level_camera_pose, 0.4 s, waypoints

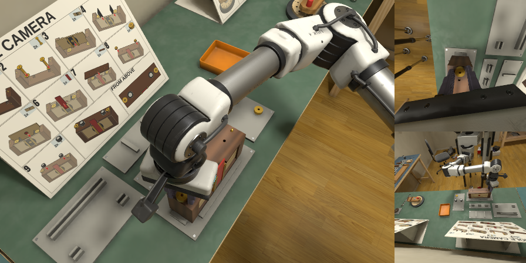R -24 534 201, 0 100 0, -95 0 31, 28. Camera 636, 1 85 53, 100 -1 0
R494634300500600500405500531028

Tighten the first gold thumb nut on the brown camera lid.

R494634300500600500415500447028
